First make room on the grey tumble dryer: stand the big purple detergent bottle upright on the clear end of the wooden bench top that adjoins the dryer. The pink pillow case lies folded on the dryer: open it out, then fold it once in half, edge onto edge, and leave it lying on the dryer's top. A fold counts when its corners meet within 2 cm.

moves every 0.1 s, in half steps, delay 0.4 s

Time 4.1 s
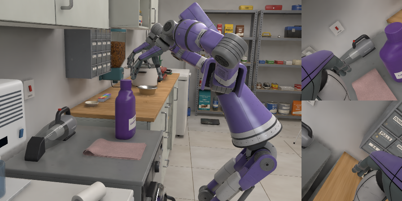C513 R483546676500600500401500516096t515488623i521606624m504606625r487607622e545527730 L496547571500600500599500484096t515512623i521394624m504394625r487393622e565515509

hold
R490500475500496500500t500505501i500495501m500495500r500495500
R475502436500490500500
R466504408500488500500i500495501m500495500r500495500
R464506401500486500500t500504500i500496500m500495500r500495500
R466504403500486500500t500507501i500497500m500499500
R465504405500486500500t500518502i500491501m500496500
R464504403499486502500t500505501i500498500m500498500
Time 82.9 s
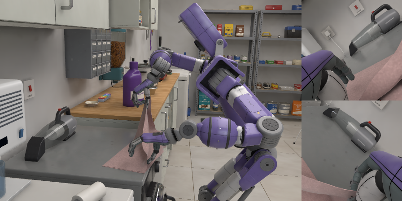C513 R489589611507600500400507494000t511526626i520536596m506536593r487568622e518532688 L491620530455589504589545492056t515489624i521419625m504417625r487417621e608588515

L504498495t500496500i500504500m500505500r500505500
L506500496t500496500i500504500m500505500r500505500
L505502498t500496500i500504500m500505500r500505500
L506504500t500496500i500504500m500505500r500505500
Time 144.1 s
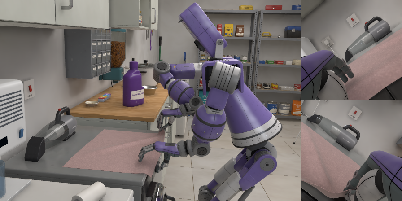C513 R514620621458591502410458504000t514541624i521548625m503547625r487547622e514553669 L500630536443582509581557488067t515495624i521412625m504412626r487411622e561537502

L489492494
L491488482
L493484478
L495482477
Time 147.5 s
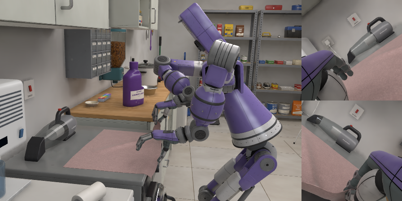C513 R507610620466594501406466503000t514542624i521548625m503547625r487547622e515545678 L500618534450586508585551486080t515501624i521406625m504406626r487405622e560519508

R457466489501498485500e504496525
R472480495499498489500e506496513
R490492499 L500502500
hold
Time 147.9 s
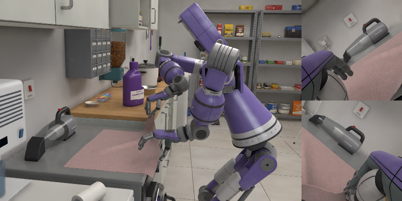C513 R499600618476597500403476501000t514542624i521549625m503547625r487547622e517536686 L502619540451587508586550486080t515501624i521406625m504406626r487405622e560522507

hold
hold
hold
hold
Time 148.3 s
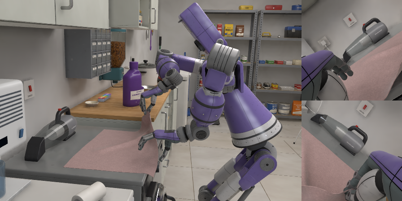C513 R494597617483599500401483500000t514542624i521549625m503547625r487547622e518535690 L502619540451587508586550486080t515501624i521406625m504406626r487405622e560522507

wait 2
L494502475499498497500t500504500i500495500m500496500r500496500
L490504450499494496500
L489506441499494496500
L489506441499494496500
L487506440499494496500
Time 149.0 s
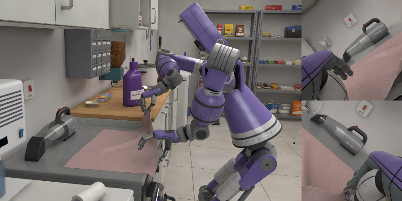C513 R494597617483598500402483500000t514542624i521549625m503547625r487547622e518535690 L501619539451587508586550487080t515501624i521406625m504406626r487405622e560522507

L488508443499494497500
L488524449499496497500
L490538463
L491540478
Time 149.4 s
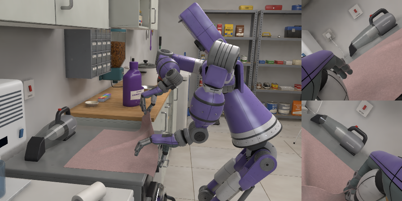C513 R494597617483598500402483500000t514542624i521549625m503547625r487547622e518535690 L499620528453588506588547490088t515505624i521401625m504402626r487401622e560520508

L493534491
R500500500 L494526498
L496516499
L498508499
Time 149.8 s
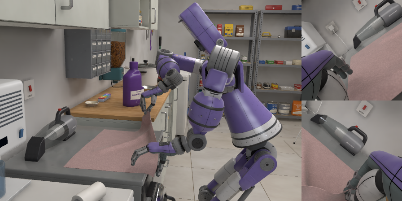C513 R494597617483598500402483500000t514542624i521549625m503547625r487547622e518535690 L496626516455589504589545492088t515505624i521401625m504402626r487401622e560524506

hold
hold
L506498519
L511498536
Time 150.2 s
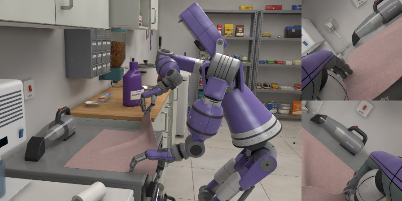C513 R494597617483598500402483500000t514542624i521549625m503547625r487547622e518535690 L495631516455589504589545492088t515505624i521401625m504402626r487401622e560530504

L507498541
L500500536
L494502523
L488500511
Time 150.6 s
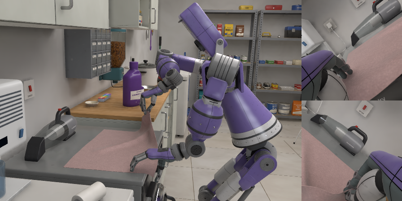C513 R494597617483598500402483500000t514542624i521549625m503547625r487547622e518535690 L496631518455589504589545492088t515505624i521401625m504402626r487401622e560530504

L485498506
L487498502
L491492501
L496484501
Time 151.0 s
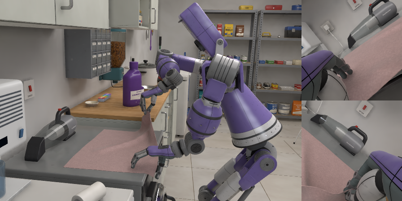C513 R494597617483598500402483500000t514542624i521549625m503547625r487547622e518535690 L496631525455589504589545492088t515505624i521401625m504402626r487401622e560531504

L497480501
L497478501
L496476501
L494476500
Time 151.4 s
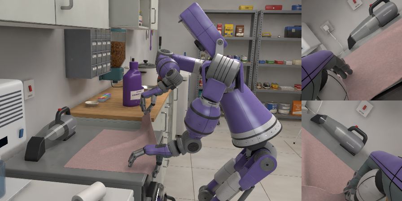C513 R494597617483598500402483500000t514542624i521549625m503547625r487547622e518535690 L493630525455589504589545492088t515505624i521401625m504402626r487401622e560531504

L494478500
L493480502
L496486501
hold
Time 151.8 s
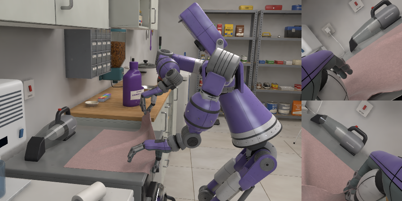C513 R494597617483598500402483500000t514542624i521549625m503547625r487547622e518535690 L493625525455589504589545492088t515505624i521401625m504402626r487401622e560526505

hold
hold
L500498500t500495500i500506500m500505500r500505500
L498496499t500489500i500512500m500511500r500511500
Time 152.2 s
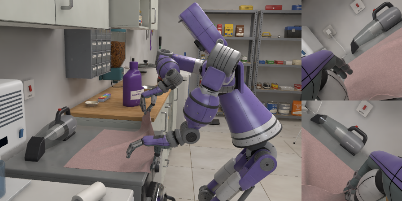C513 R494597617483598500402483500000t514542624i521549625m503547625r487547622e518535690 L492622525455589504589545492088t515505624i521401625m504402626r487401622e560523506

L498494499t500489500i500512500m500512500r500512500
Lt500489500i500512500m500512500r500512500
L499496502t500489500i500512500m500512500r500512500
Lt500490500i500512500m500512500r500512500
L502498501t500490500i500512500m500512500r500512500
Lt500490500i500510500m500511500r500511500
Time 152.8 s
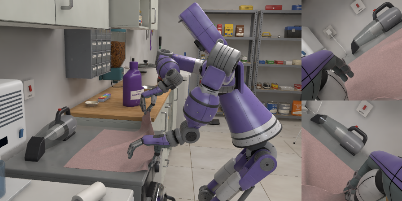C513 R494597617483598500402483500000t514542624i522549625m503547625r487547622e518535690 L491621525455589504589545492069t515496625i521412625m504412626r487411622e560522507

L503502499t500490500i500505500m500506500r500506500
L504502499t500497499i500503499m500502499r500506500
L504502499t502482495i499513497m500507498r500507500
Lt503469488i499521494m501512496r500507500
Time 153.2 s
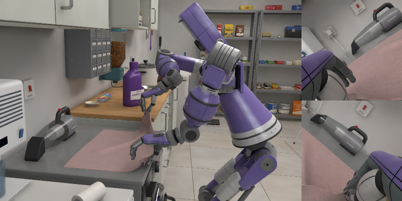C513 R494597617483598500402483500000t514542624i521549625m503547625r487547622e518535690 L491620526455589504589545492045t515485625i521425625m504425626r487424622e560521507

L504502499t503468487i499520493m501512496
L506502500t502482493i499513496m500508498r500504500
L506502500t501493498i500507498m500502500r500505500
L504502499t500499501i500505500m500500502r500505500
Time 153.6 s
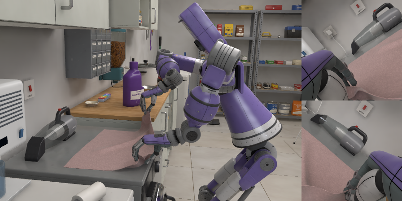C513 R494597617483598500402483500000t514542624i521549625m503547625r487547622e518535690 L492620525455589504589545492023t515473623i521435624m504434625r487435622e560521507

L504502499t500502502i500504500r500505500
L504504499t499503502i500503500
L504504499t499504502m500501501r500504500
L504502499t499504501i500501500
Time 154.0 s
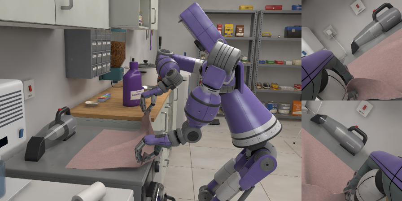C513 R494597617483598500402483500000t514542624i521549625m503547625r487547622e518535690 L493621525455589504589545492000t516458620i520443623m504444622r487442622e560521507

L506502500
Lt500503501
Li500499501
Lt500502501
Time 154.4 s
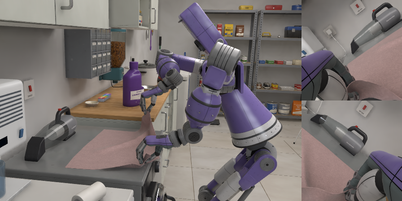C513 R494597617483598500402483500000t514542624i522549625m503547625r487547622e518535690 L494621525455589504589545492002t516462622i521446624m505444624r487447622e560522507

Lr500501500
L502500501
hold
L500500500
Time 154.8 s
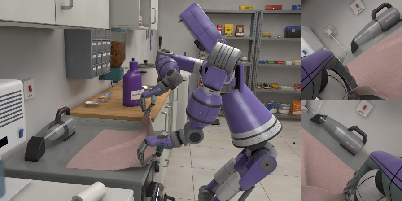C513 R494597617483598500402483500000t514542624i521549625m503547625r487547622e518535690 L495622525455589504589545492005t515465623i521446624m505445625r487449622e560522507

hold
hold
hold
hold
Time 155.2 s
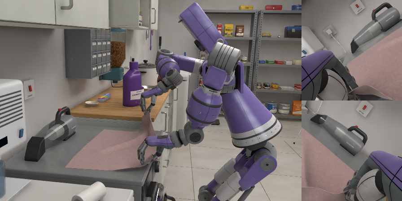C513 R494597617483598500402483500000t514542624i522549625m503547625r487547622e518535690 L495622525455589504589545492007t515467624i521445625m505445625r487450622e560522507

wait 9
Li500501500
Lt501489497i500507498m500504499
Lt503475490i499515494m500508497
Lt505463481i498521489m500512495r500501500
Lt505465480i498521489m500511495
Lt504466480m501510495r500502500
Lt504466480i497522489m501509496r500503500
hold
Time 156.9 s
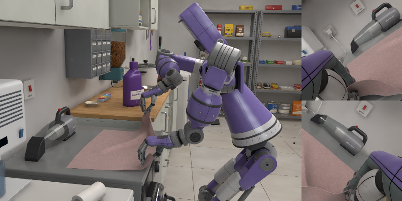C513 R494597617483598500402483500000t514542624i522549625m503547625r487547622e518535690 L495622525455589504589545492000t516462623i521449624m504447624r487450622e560522507

Lt504465479i497523488
Li497524488m502509496
Lt504464479
hold
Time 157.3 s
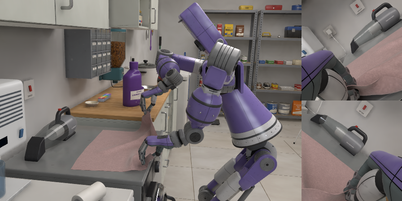C513 R494597617483598500402483500000t514542624i522549625m503547625r487547622e518535690 L495622525455589504589545492000t517459622i522449625m504452623r487452622e560522507

Lt504463479i497525487m503509496
Li497526487m503509495
Lt504462478m503510495
Li497527486
Lt505461477
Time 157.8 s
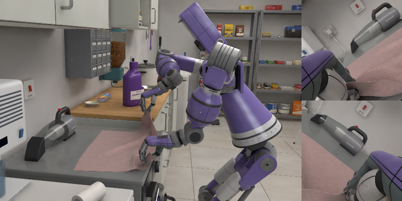C513 R494597617483598500402483500000t514542624i522549625m503547625r487547622e518535690 L495622525455589504589545492000t517459623i521449625m503453623r487453622e560522507

hold
Lm503510494
hold
R499500502 L500496500
R500500506 L500484500500500494500
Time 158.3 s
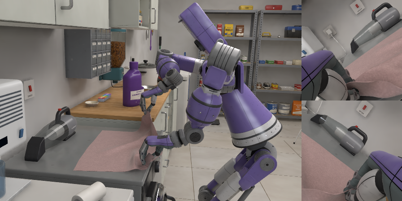C513 R494597617483598500402483500000t514542624i522549625m503547625r487547622e518535690 L495622525455589504589545492000t517460624i521449626m503454624r487453622e560522507

R501500509500498500500 L502474501499502489500
R502500511t507540476 L501468503498502489500
R502500513500498500500 L499466502499502489500
R502500513 L495462502500502487500
R502500513500498500500 L492460504498502487500
R502500513500496500500 L492460504498502487500
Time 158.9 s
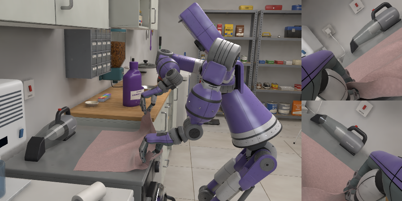C513 R494597617483598500402483500000t514542624i522549625m503547625r487547622e518535691 L495620525458590504590543492000t517460624i521449626m503454624r487453622e560517509

R500500513 L489458502498502487500
R500500513 L482456502498502487500
R500500513501498498500 L475456504498502487500e526476517
R499500510 L473456505499504485500i497528485e537492502
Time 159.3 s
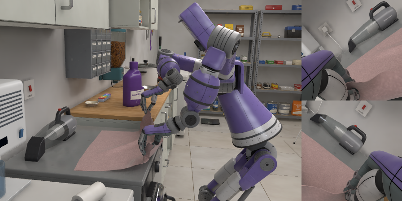C513 R494597621482598499402482498000t514542624i522549625m503547625r487547622e519535695 L495611526467594504594533490000t516459623i521449626m503453624r487453622e561506515

R499500508500498500500 L475460504498504487500e535500495
R501500504 L487478500e519502494
L496494501e505502498
hold
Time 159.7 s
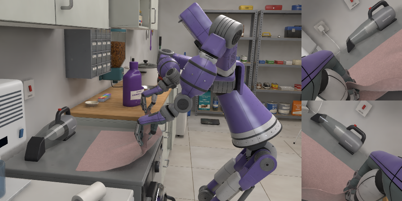C513 R495597623483599499402483496000t514542624i522549625m503547625r487547622e520535698 L492602527477597503597523488000t516459623i521449626m503453624r487453622e565499521

L500500500
hold
hold
hold
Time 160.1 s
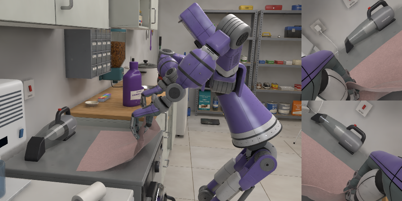C513 R494597625483598499402483495000t514542624i522549625m503547625r487547622e521535700 L489597527483599503598517486000t516459623i521449626m503453624r487453622e570499520

hold
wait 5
R490490505501498496500 L491494497499500496500
R478480507501496490500 L482486492499500491500
R474476508500494487500 L479484488498498489500
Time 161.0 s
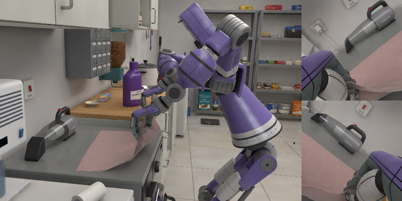C513 R494597625483598499402483495000t514542624i522549625m503547625r487547622e521535700 L489597527483598503597517486000t516459623i521449626m503453624r487453622e570499520

R474476508500494487500 L479484488498498489500
R473480510501496490500 L477486492498500489500
R472484507501498490500 L475488493499500489500
R470486507502498488500 L475490493499500489500
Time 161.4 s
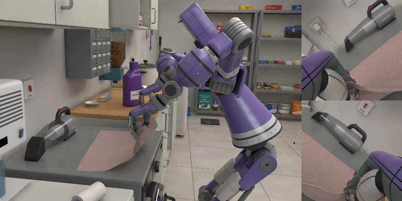C513 R492594626487599499401487493000t514542624i522549625m503547625r487547622e522534702 L486595526487599502598513486000t517459623i521448626m503453624r487453622e572502517

R470486507501498490500 L477492494498500489500
R482490504500498494500 L486494497498500493500
L496498499
hold
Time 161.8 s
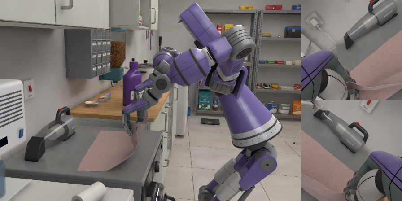C513 R486590627496600500401496491000t514543624i522549625m503548626r487547622e524532704 L482592524496600501599505486000t517458623i521448626m503453624r487453622e572508512

L501500498500500500500
hold
hold
hold
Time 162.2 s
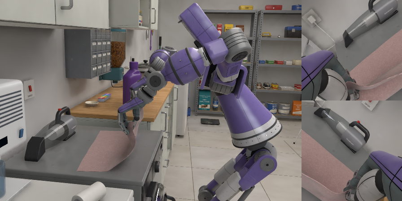C513 R483589628500600500401500489000t514543624i522549625m503548626r487547622e524531705 L479591524500600500599500486000t517458623i521448626m503453624r487453622e569511511

R500500500
hold
hold
hold
hold
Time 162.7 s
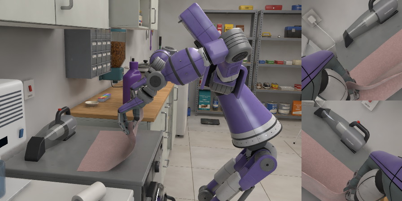C513 R483589628500600500401500489000t514543624i522549625m503548626r487547622e524531705 L479591524500600500599500486000t517458623i521448626m503453624r487453622e570511511

hold
R466510505501500492500 L466508495499500491500
R435518509501500485500 L436514488499500485500
R432522506501500484500 L438522489499500485500
R449520501502500488500 L454520493498500489500
R461516501501500492500 L466514495498500493500
R459520503501500492500 L465516496498500493500
R442532501502500488500 L450526498498500489500
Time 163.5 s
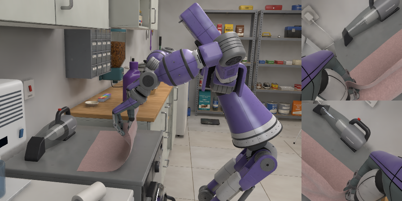C513 R477590629505600500401505489000t514543624i522549625m503548626r487547622e523534704 L473593522506600499599494486000t517458623i521448626m503453624r487453622e562515509

R436540501503500486500 L443534499497500484500
R458526500501500490500 L463526502499500489500
L486510504
R502498501
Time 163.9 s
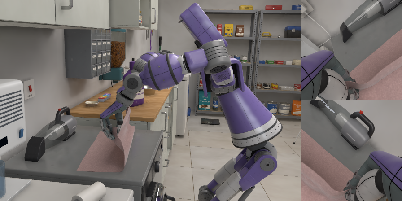C513 R467595630514599501401514490000t514543624i522549625m503548626r487547622e520537699 L465596521513599498598487486000t517458623i521448626m503453624r487453622e551521510

hold
hold
hold
hold
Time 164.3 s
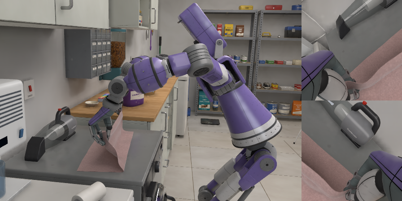C513 R458600630521598502403522490000t514543624i522549625m503548626r487547622e517542692 L457601521521598498597479486000t517458623i522448626m503453624r487453622e540524514

hold
hold
hold
hold
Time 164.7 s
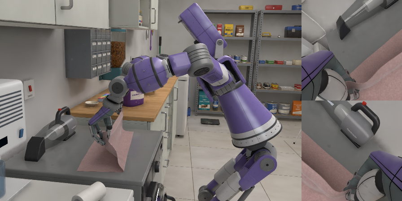C513 R458600630521598502403521490000t514543624i522549625m503548626r487547622e517542692 L457601521521598497597479486000t517458623i522448626m503453624r487453622e540524514

hold
R496504501 L496504499
R472526501501500496500 L475524498499500496500
R449552501501500492500 L451548500498500493500
R442564501501500492500 L444562502498500493500
R449562501 L449558501498500495500
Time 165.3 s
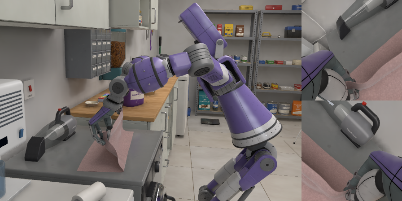C513 R458600630521598502403521490000t514543624i522549625m503548626r487547622e517542692 L457601521520598497597479486000t517458623i522448626m503453624r487453622e540524514

R461550501500500500500 L460548501499500496500
R470544500 L468542502
R475538500 L476536502
R481530500 L483528500498500499500
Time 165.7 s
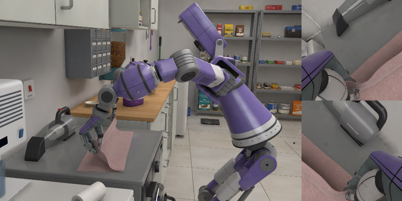C513 R449611630526597503404526490000t514543623i522549625m503548626r487547622e515548684 L447611522525597497596474486000t517457623i522448626m503453624r487453622e529530520

R491516501e500520487 L492514499
L498504499
hold
hold
